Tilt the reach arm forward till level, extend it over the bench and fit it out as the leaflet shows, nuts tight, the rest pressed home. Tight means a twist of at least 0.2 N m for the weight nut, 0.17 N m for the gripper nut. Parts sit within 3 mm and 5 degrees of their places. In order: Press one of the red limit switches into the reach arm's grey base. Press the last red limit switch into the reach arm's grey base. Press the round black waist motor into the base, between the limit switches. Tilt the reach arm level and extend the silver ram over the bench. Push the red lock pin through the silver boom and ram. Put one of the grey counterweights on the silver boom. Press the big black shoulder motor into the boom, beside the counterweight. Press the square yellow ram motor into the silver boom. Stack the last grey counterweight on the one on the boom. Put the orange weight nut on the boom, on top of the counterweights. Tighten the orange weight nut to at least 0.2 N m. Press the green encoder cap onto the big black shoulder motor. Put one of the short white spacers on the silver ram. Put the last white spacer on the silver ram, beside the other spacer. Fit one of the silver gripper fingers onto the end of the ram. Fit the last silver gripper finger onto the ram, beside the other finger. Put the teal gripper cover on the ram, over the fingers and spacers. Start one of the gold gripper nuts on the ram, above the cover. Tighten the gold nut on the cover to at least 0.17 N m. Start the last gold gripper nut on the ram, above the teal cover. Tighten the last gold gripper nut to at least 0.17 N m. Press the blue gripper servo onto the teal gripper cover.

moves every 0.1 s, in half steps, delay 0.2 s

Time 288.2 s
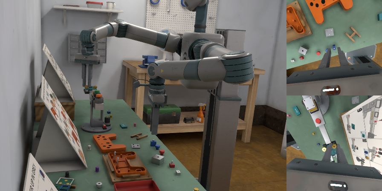C514 R428594659499600500405499530019e464513736 L518619557500600500487500599029e583537503

R505500504498644499500e506474487
R505500504498644499500
R505500504501644498500
R506500502501644498500e506478481
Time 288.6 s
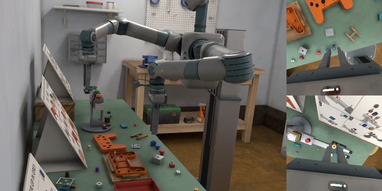C514 R427594659499600500458500591019e465509735 L518619557500600500487500599029e583537503

R506500502498644499500
R506500502498644499500e509470480
R506500502498644499500
R506498502498646499500
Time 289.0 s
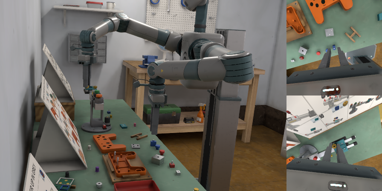C514 R427594659499600500539500592019e466504732 L518619557500600500487500599029e583537503

R506498502500646500500e511470474
R506498502500636500500
R506498502500598500500
hold
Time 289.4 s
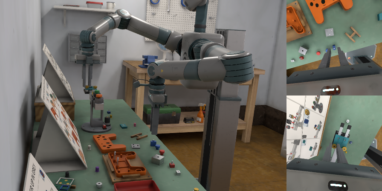C514 R428594659499600500594500533019e468499730 L518619557500600500487500599029e583537503

hold
hold
hold
hold
